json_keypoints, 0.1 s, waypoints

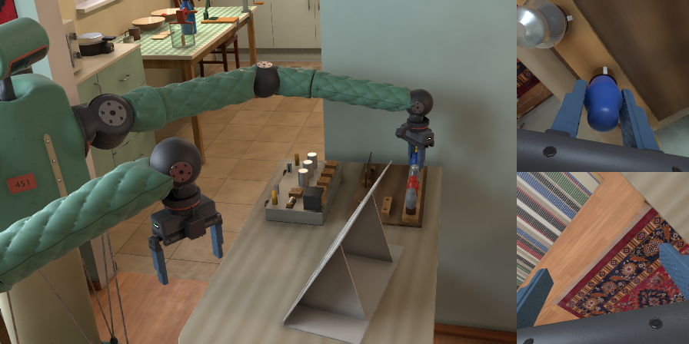R 797 68 329, 0 0 -100, 0 100 0, 110. L 503 1095 78, 0 0 -100, -97 23 0, 33. Base. Camera 1647 -378 972, -73 53 -44, 62 78 -8
{"right": {"points": [797.4, 68.6, 449.4, 797.1, 3.3, 329.6, 797.2, 133.3, 329.2]}, "left": {"points": [503.3, 1095.1, 197.6, 476.8, 1101.2, 77.8, 528.7, 1088.8, 77.5]}, "base": [0.0, 0.0, 0.000]}

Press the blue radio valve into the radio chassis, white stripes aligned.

{"right": {"points": [796.8, 68.0, 449.9, 796.7, 2.8, 330.0, 796.7, 132.8, 329.8]}, "left": {"points": [502.6, 1095.3, 232.4, 480.8, 1100.5, 112.5, 523.4, 1090.4, 112.3]}}
